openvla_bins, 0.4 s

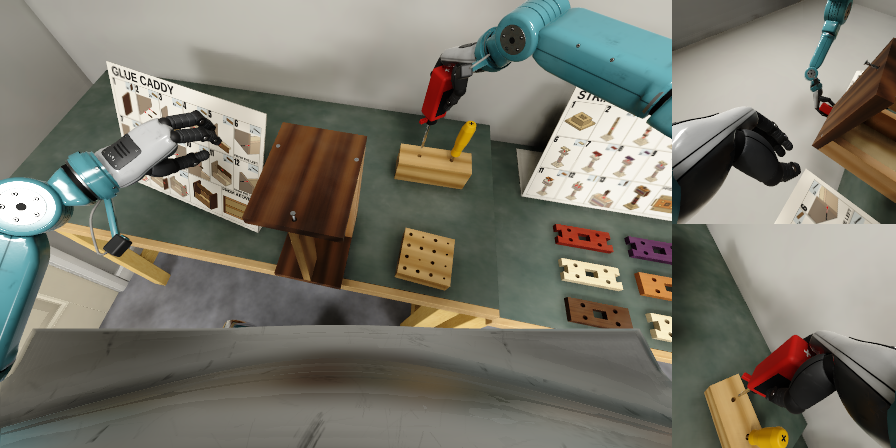R 232 -270 629, 1 47 88, -28 -84 45, 28, tips 17 26 124, 23 75 126, 4 63 123. L -207 -124 468, 42 -25 87, -62 62 48, 21, tips 15 -29 124, 21 -64 126, 4 -65 125. Base. Head 0 62. Camera 1480, 0 -47 -88

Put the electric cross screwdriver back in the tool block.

129 134 136 128 128 128 33 128 128 128 128 128 128 128 128 128 128 128 128 128 128 128 56 128 128 128 128 128 128 128 128 128 128 128 128 128 128
